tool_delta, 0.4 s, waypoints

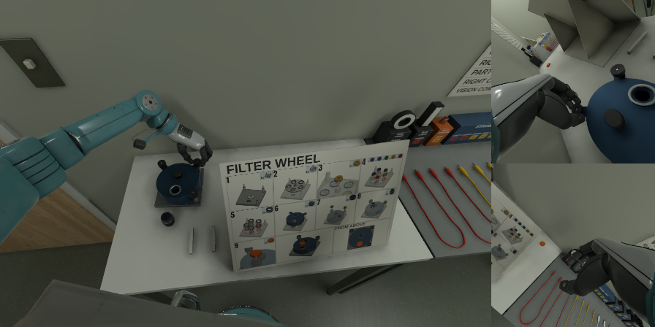R 507 277 260, 0 100 0, -21 0 98, 34, tips 15 22 125, 24 72 125, 6 71 125. L -155 552 440, 0 100 0, -100 0 6, 19, tips 15 -29 125, 25 -64 126, 6 -64 125. Base. Head 10 52. Camera 621, 0 79 61, 100 0 0

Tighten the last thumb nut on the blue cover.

R500500500t500500500i500500500m500500500 L501501501500501438508t500504500i500495500m500495500 B500500500
